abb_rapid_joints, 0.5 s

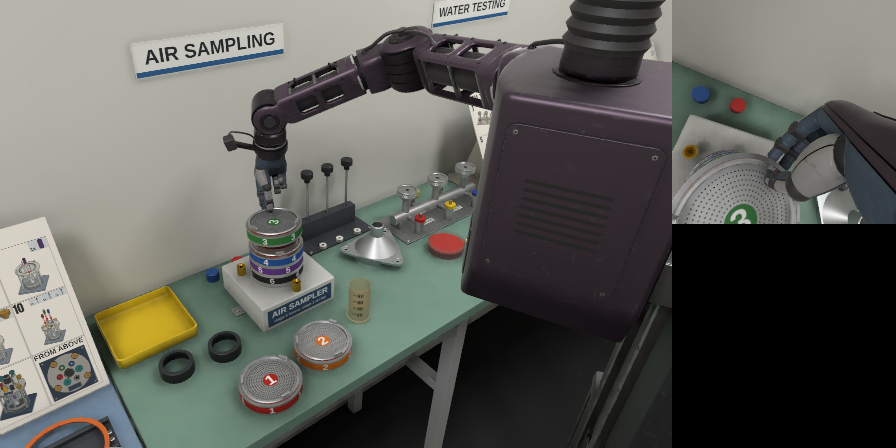R joints 86 37 -112 68 85 -64 80, 571 -235 963, -31 31 -90, 63 -64 -44, 7, tips 12 29 104, 20 48 105, 5 48 106, -9 35 47, -18 35 43. Torso joints 785. Base. Camera 47 478 1487, 39 -75 -54, -88 -47 1
MoveAbsJ [86.3,37.4,-111.9,67.8,84.7,-64.4,80.0], vmax, fine, tool0;
g_MoveTo 6.9;
Set_thumb [12.4,28.6,104.5];
Set_index [19.8,47.9,105.3];
Set_middle [5.1,48.3,105.5];
Set_ring [-8.7,35.0,47.1];
Set_little [-18.2,35.2,43.1];
Set_torso [784.6];
Set_base [0.0,0.0,0.0];

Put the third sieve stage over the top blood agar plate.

MoveAbsJ [83.9,37.7,-111.7,68.0,83.0,-60.9,80.9], vmax, fine, tool0;
g_MoveTo 0.0;
Set_thumb [13.5,40.5,100.7];
Set_index [18.8,42.5,103.4];
Set_middle [4.8,41.6,102.6];
Set_ring [-8.8,35.2,46.8];
Set_little [-17.7,34.7,43.0];
